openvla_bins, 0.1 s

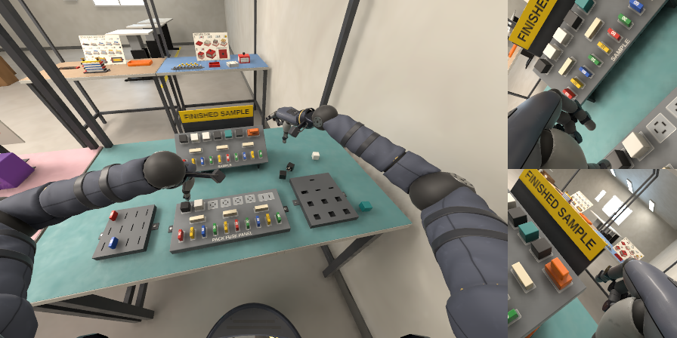R 89 -161 689, -25 34 91, -59 -79 14, 72, tips 15 -12 123, 15 106 124, 6 43 75, -10 40 66, -21 39 60. L -205 65 539, -21 70 68, 7 71 -70, 25, tips 15 -19 124, 15 -75 125, 6 -43 74, -10 -40 66, -21 -39 60. Base. Head 0 45. Camera 554, 0 -71 -71

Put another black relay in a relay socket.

133 143 129 107 129 123 190 128 128 128 128 128 128 128 128 128 128 128 128 128 128 128 128 128 128 128 128 128 68 128 128 128 128 128 128 128 128 128 128 128 128 128 128 128 128 128 128 128 128
